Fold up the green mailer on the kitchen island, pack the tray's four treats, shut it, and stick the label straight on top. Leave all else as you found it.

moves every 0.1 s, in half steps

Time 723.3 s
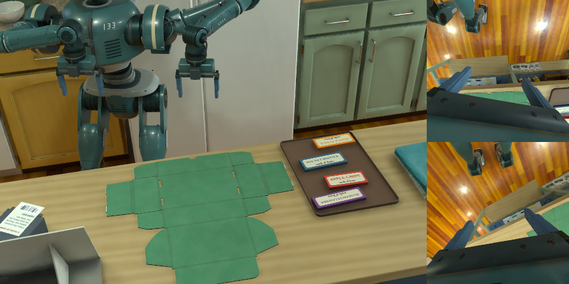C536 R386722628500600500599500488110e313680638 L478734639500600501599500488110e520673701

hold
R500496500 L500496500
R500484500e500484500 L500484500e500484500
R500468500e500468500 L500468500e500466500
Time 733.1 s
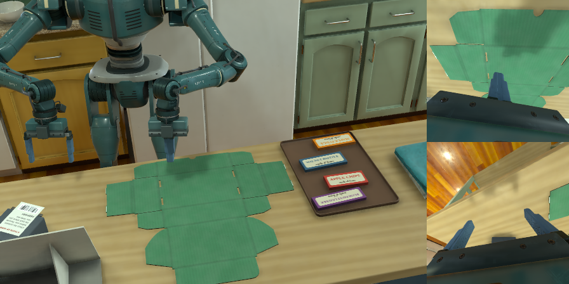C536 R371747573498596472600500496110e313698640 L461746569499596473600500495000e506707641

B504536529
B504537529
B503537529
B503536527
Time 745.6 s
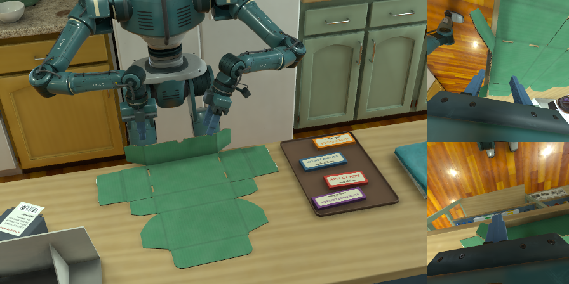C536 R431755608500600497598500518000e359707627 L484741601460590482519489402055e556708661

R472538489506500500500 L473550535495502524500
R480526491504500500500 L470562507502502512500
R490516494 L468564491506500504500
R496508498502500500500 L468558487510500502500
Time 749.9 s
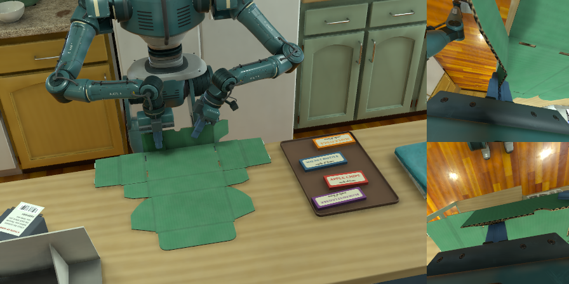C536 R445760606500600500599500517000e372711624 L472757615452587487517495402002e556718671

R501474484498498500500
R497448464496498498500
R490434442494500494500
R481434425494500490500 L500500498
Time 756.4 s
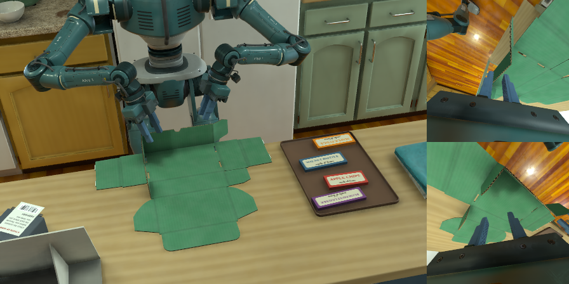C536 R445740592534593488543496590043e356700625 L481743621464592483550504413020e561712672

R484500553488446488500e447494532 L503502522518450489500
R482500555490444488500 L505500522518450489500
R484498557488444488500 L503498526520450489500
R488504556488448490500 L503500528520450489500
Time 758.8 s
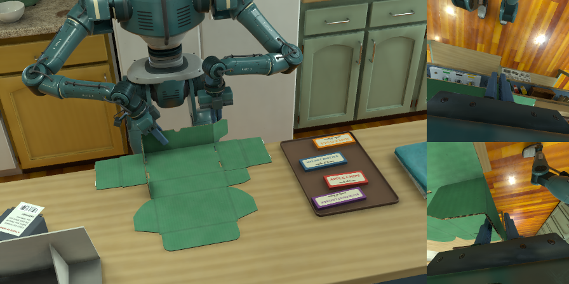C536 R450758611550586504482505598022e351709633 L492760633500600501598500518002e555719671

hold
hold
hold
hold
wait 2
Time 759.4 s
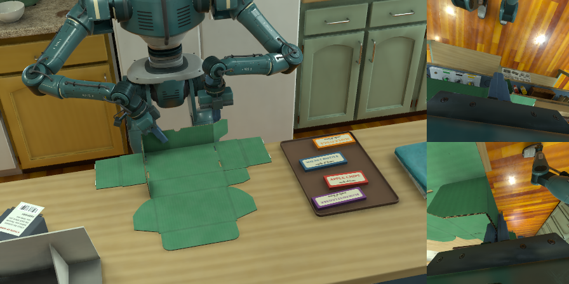C536 R450758611550586504482506598003e351709633 L492760633500600501598500518000e555719672

L510500488
L523500477
L535500467
L540498460
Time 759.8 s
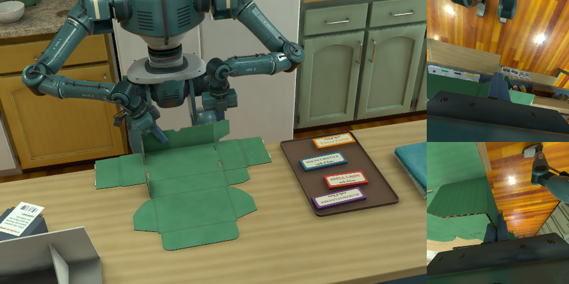C536 R450758611550586504482506598003e351709633 L496760629500600501598500518000e557718672

L536496451
L526496447
L510498444
L498498444
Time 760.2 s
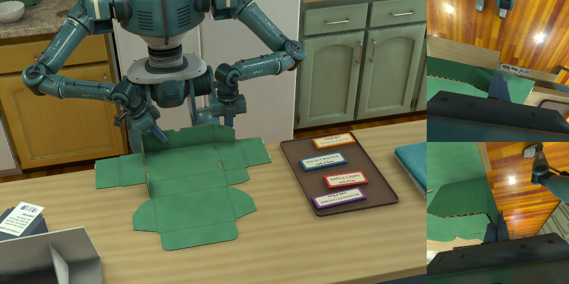C536 R450758611550586504482506598003e351709633 L502759618500600501598500518000e557715669

L482500445
L470500449
L458500456
L449498468
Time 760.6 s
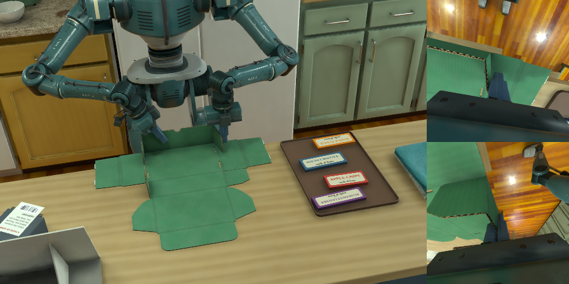C536 R450758611550586504483506598003e351709633 L498759608500600501598500518000e549715660

L447498482
L448500494
L450502506
L453502514e476504487
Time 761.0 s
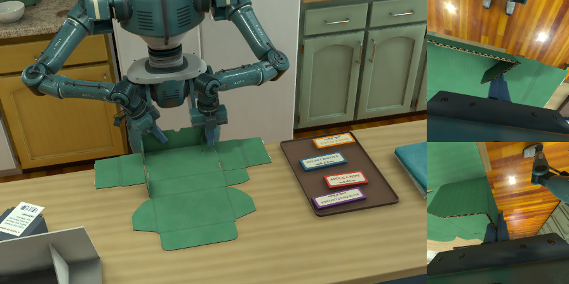C536 R450758611550586504482506598003e351709633 L485759605500600501598500518000e540717655

L455500524
L461498529
L475498525
L489500518
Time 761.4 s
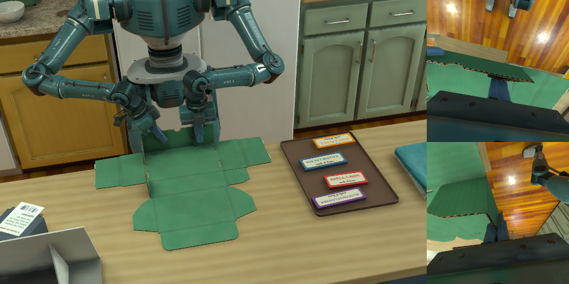C536 R450758611550586504482505598003e351709633 L477759610500600501598500518000e537718654

hold
L500498502
L507476486498500500500e511472484
L515450467496500500500e517452475
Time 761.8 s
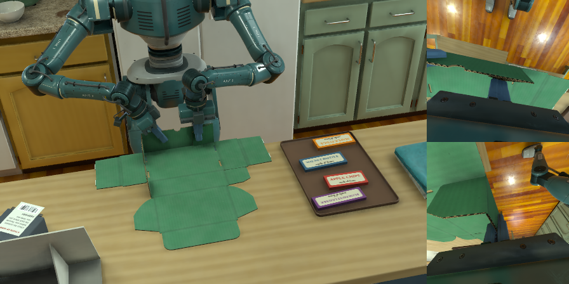C536 R450758611550586505482505598003e351709633 L477757610500600500598500518000e538716653

L530432449492500504500e521452479
R500500500 L542432442492500510500e528462491
R500492500502500502500 L563456436491500520500
R500482498506500502500 L581490433491500528500
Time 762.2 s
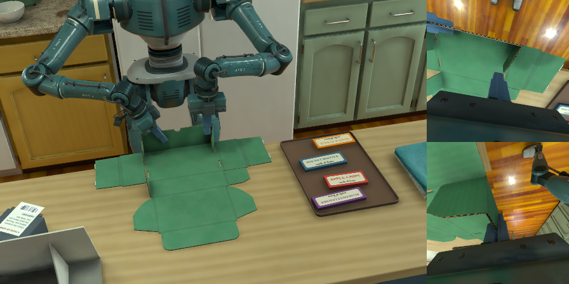C536 R450758611550586505482505598003e351709633 L486744598493600494598508518000e545708651

R500468496508500502500 L593510436489500532500
R500460496510500500500 L594514440489500534500
R502458498510500500500 L592510444491500534500e531510537
R502462500510500502500 L586506447491500532500
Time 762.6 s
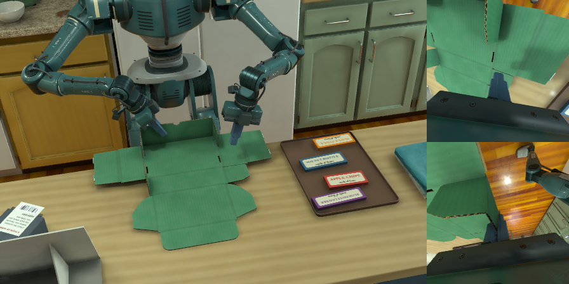C536 R450751610549586510482499598003e352706630 L504746587472595488594530516000e554709660

R500476500 L555504468493500520500
R500490500502500500500 L520502489496500506500
L500500500
hold
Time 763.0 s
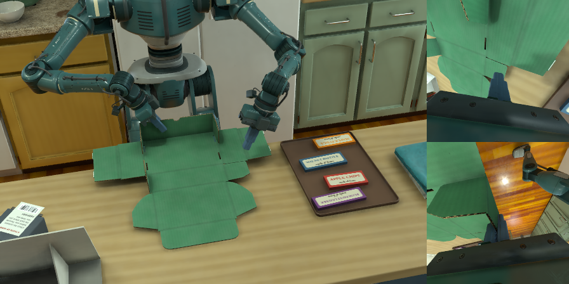C536 R450747610548587513482495598003e353704629 L514747581460590484590542515000e556709662

R500498500 L504502496500500502500
R498488498504500500500 L529514479498500512500
R498476496508500500500 L551530464495500522500
R500476496 L545552472495500518500
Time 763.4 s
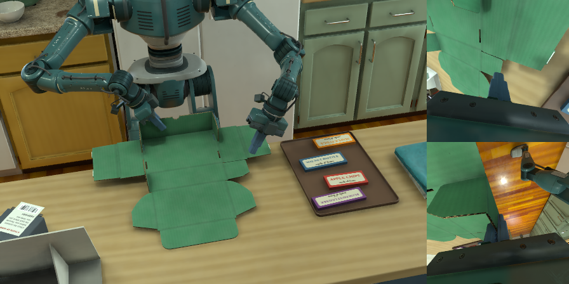C536 R450744610548586516482492598003e353704629 L520750577453586483586549514000e555710662

R500482498504500502500 L520564489496500508500
L500566498
L490560500
L474540497
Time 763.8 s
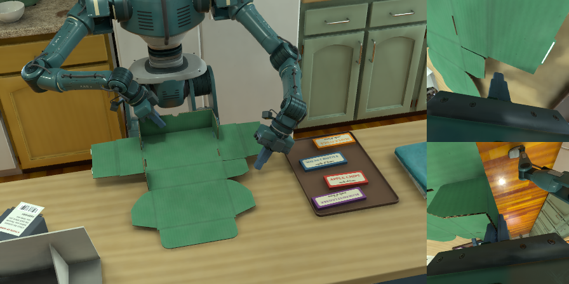C536 R450742610547586517482491598003e354703628 L522762576450584481584553513000e551714662

L462518495500500500500
L464500495
L474490497
L486480497
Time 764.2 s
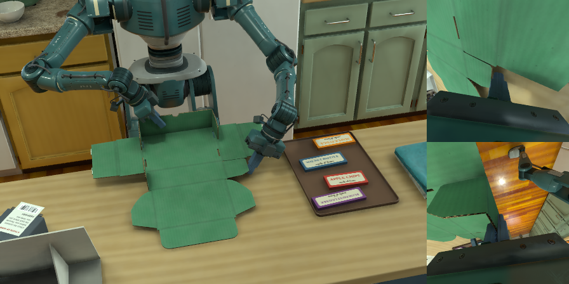C536 R450742610547586517482490598003e354703628 L515765575450584481584553513000e549716661

L492472498500500498500
R502502500498500498500 L490468498
R502506500 L486468497502502498500
R502518500494500498500 L482472497502502498500
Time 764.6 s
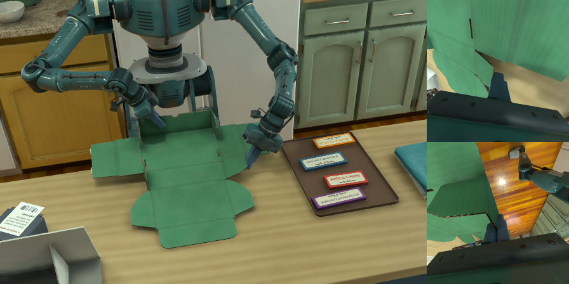C536 R449743610547587517482491598003e354703628 L513759574451585481585551513000e549714659

R502530500490500496500 L478478497500500496500
R500542504488500496500 L474484497502500488500
R500548504488500498500 L470488497505500478500
R500548504488498500500 L464492497505498470500
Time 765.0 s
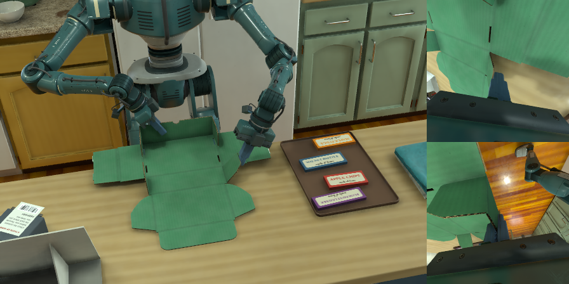C536 R450751611550586510483499599003e352706631 L508755573459590483589543514000e547712656

R500540504490498500500 L462494501507498466500e475476465
R500526504492498500500 L464494499507498464500
R500516502 L464494495505498464500
R500508502498500500500 L462496491503500472500
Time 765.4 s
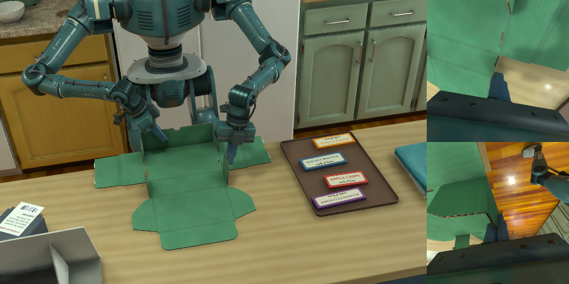C536 R450757611550586505482505598003e351709633 L500754572484598487597518517000e540707648

L460502490503500480500
L456510490503498484500
L456516492503498486500
L464524493502500488500
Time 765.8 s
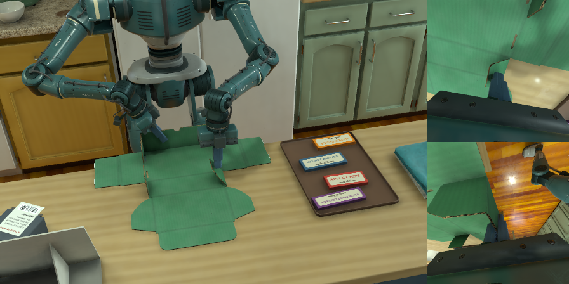C536 R450758611550586504483506598003e351709634 L491756570497599490598504518000e530705642

L472528495502500490500
L480532497
L486532497
L492526498
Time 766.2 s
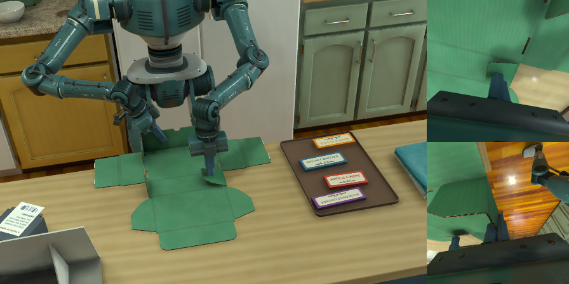C536 R450758611550586504483505598003e351709634 L486762569502600491598500518000e523706640

R500500500500498500500 L496516500
hold
hold
L500500500
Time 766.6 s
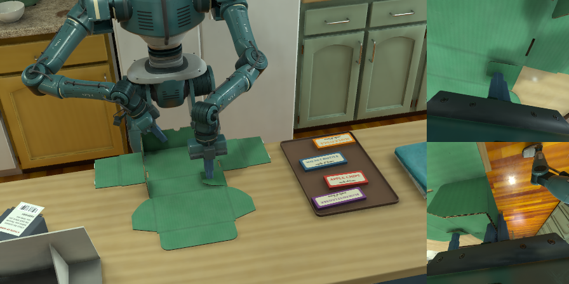C536 R450758611550586504482505598003e351709634 L486764569502600491598500518000e522707640

hold
L500494500500500500535
L502466500
L504434500
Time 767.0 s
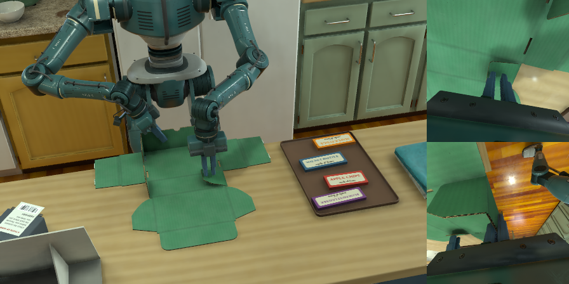C536 R450758611550586504482505598003e351709634 L486761569502600491598500518012e523706640

L516410499506500502500
L528406495514500503500
L540444490522500503500
L547490488528500503500
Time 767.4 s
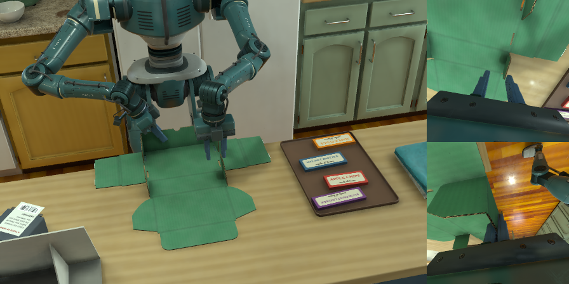C536 R450758611550586504482506598003e351709634 L491745568500600499598500518035e524697637

L551514488528500505500
L534530495520500505500
L516544503
L506550504502500498500
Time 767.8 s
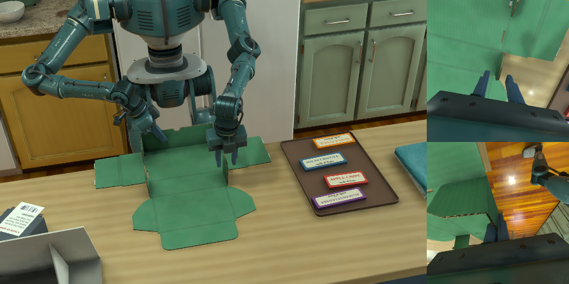C536 R450758611550586504482506598003e351709634 L499752568497599514598501518035e516693634

L502546504
L500530504
hold
L500500498
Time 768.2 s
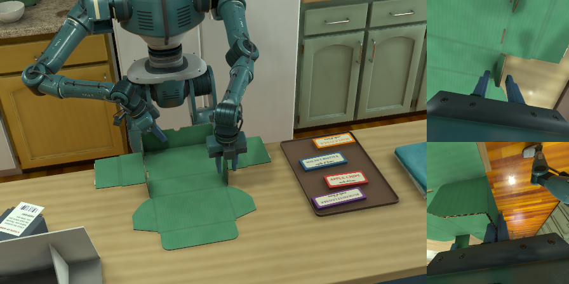C536 R450758611550586504482506598003e351709634 L499757568498599515598500518035e514695634

hold
hold
L500500500500500500497
hold
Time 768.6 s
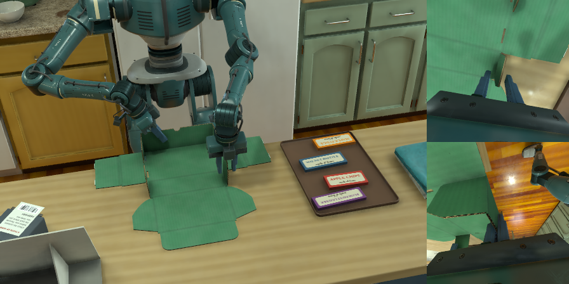C536 R450758611550586504482506598003e351709634 L499757568498599514598500518032e514695634

L500500500500500500497
hold
L500500500500500500497
hold
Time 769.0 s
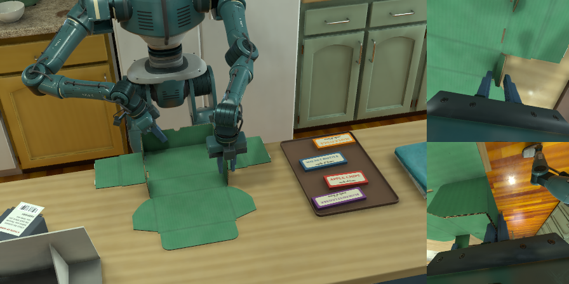C536 R450758611550586504482505598003e351709634 L499757568498599515598500518026e514695634

L500500500500500500497
hold
L500500500500500500497
hold
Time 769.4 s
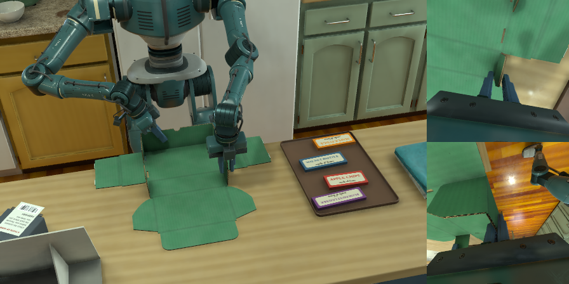C536 R450758611550586504482505598003e351709634 L499757568498599515598500518020e514695634

L500500500500500500497
hold
L500500500500500500497
hold
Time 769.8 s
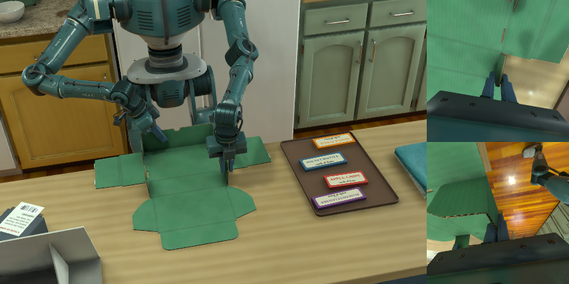C536 R450758611550586504482505598003e351709634 L499757568498599515598500518014e514695634

L500500500500500500497
hold
L500500500500500500497
hold
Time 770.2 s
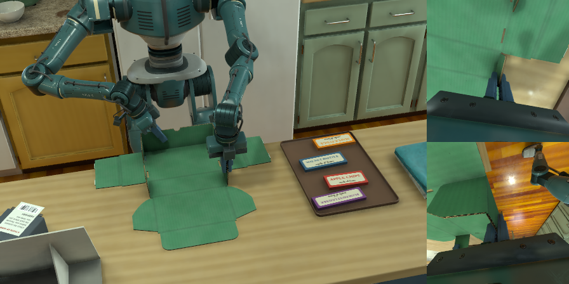C536 R450758611550586504482505598003e351709634 L499757568498599515598500518006e514695634

L500500500500500500497
hold
L502500500
hold
hold
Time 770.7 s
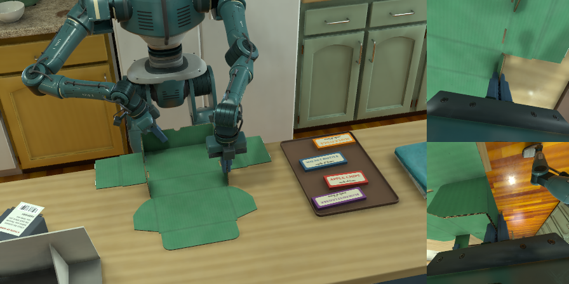C536 R450758611550586504482506598003e351709634 L499757568497599515598500518002e514695634

L500496504498500500507
L498492512494500500500
R500500500500502502500 L495488520492500498500e559524522
L495486528490500498500e561522522
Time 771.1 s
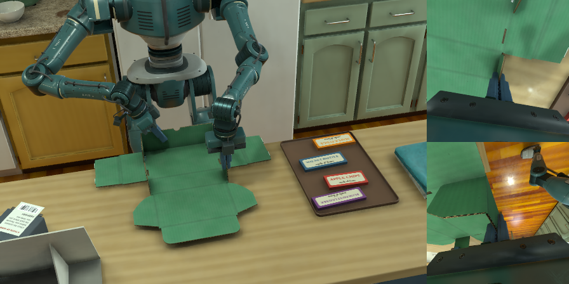C536 R449758612550587506481504598003e351709634 L498755570499600508598499519002e522699637

L491488534490502500500
L488490540490502500500
L488496544492502500507
L488500544492502502500
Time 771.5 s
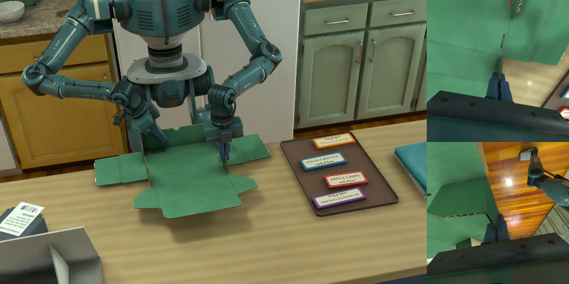C536 R449758613549587508479503598003e351709633 L498753576502600498598499520003e534704643

L486504546494504502500
L484510547494502500500
L482516545494496500500
L480518539492488500500
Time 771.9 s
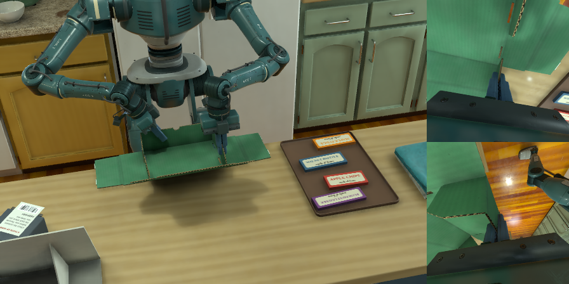C536 R449758613550587508479503598003e351709633 L496753584503599489598499522003e540708649

L479520535492482500500
L479526529494480502500
L481528523496482502507
L483532519498484504500
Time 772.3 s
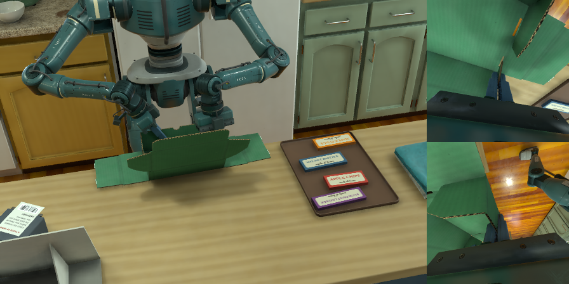C536 R449758613549587507479503598003e351709633 L493755590509598481593498536005e541712652

L486536511500488504500
L490542506502494506507
L494548502502500506500
L498544500
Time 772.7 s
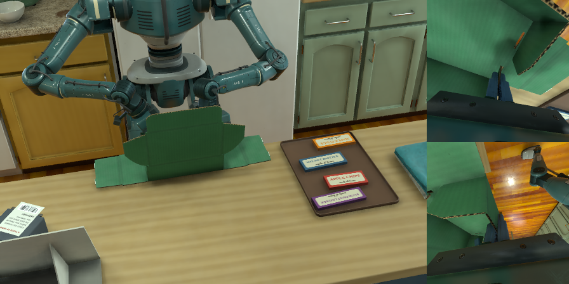C536 R450758612549587505481505598003e351709633 L491760591510597480592499540004e540715654

L500538500500500504500
L502534498496500504507
L502530496492500502500
L502526496492498500500e508506510
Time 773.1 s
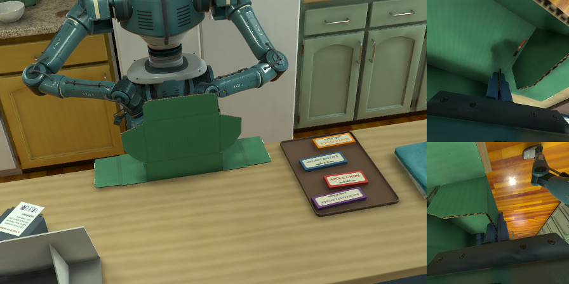C536 R450758611550587504482506598003e351709633 L491765592510596475592501539003e541717656

L502522494492498502500
L504520494494500502500
L506516496498500502500
hold
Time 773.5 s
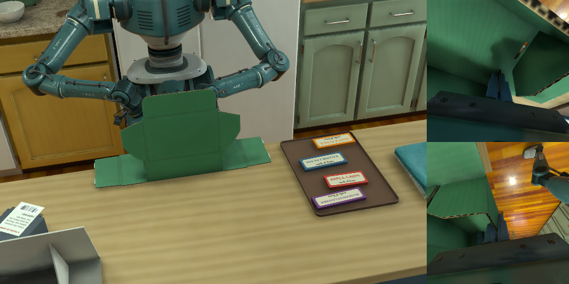C536 R450758611550587504482506598003e351709633 L491766591510595471592502539003e542718657

hold
R500500500502500498540
R500500500502500498540
R500500498502500500540
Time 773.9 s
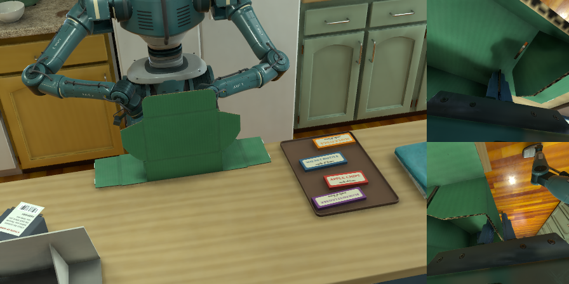C536 R450758611550586504482506598022e351709634 L491766591510595471592502539003e542718657

R500502498502500500539
R502500498500500500500
hold
hold
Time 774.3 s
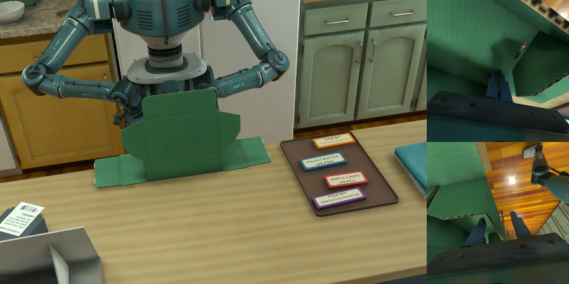C536 R450758611550586504482506598057e351709633 L491766591510595471592502539003e542718657

R500502500
hold
hold
R492486498
R474458495
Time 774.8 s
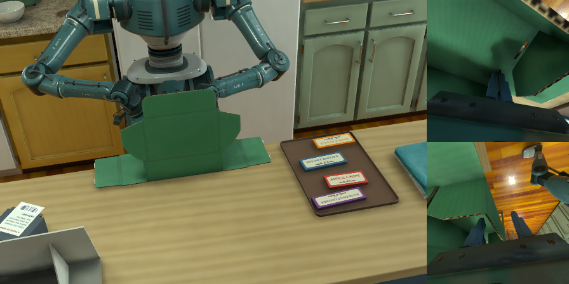C536 R449757612550586504482505598057e350708634 L491766591510595471592502539003e542718657

R456438494504508498500e456458510
R444436496510522494500
R444452496514538491500
R456482496518552489500
